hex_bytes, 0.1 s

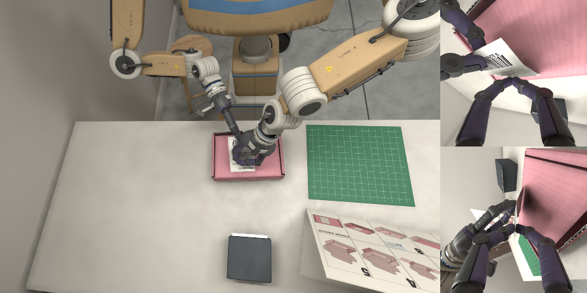R -36 641 256, 39 35 -85, 2 92 39, 0, tips 0 -4 144, 0 8 145. L -32 665 189, -43 88 -19, 85 33 -40, 0, tips 0 3 145, 0 -7 146. Base. Camera 1573, -14 93 34, 99 15 0

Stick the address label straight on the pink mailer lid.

80781E80F7FD7F37FCFFF800800800800800800812803813800800800FFF800800800800800800800800800
